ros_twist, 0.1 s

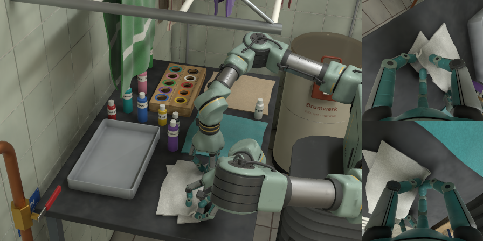R 487 -47 22, 0 -1 -100, -100 1 0, 1, tips 0 -11 144, 5 6 143, -5 3 142. L 479 123 25, 50 0 -87, 87 -1 50, 31, tips 0 23 147, 20 -11 146, -21 -11 147. Base. Camera 313 1123 1027, 18 -80 -57, -97 -23 3

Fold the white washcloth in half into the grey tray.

right_twist: {linear: {x: 0.000, y: 0.000, z: 0.000}, angular: {x: 0.00, y: 0.00, z: 0.00}}
right_gripper: {position: 0.023}
right_thumb: {thumb_x: 0.000, thumb_y: 0.000, thumb_z: 0.000}
right_index: {index_x: 0.000, index_y: 0.000, index_z: 0.000}
right_middle: {middle_x: 0.000, middle_y: 0.000, middle_z: 0.000}
left_twist: {linear: {x: -0.013, y: 0.000, z: 0.016}, angular: {x: -0.02, y: 0.09, z: 0.00}}
left_gripper: {position: 0.041}
left_thumb: {thumb_x: 0.000, thumb_y: 0.014, thumb_z: -0.002}
left_index: {index_x: 0.025, index_y: -0.014, index_z: 0.005}
left_middle: {middle_x: -0.017, middle_y: -0.017, middle_z: 0.004}
cmd_vel: {linear: {x: 0.000, y: 0.000}, angular: {z: 0.00}}
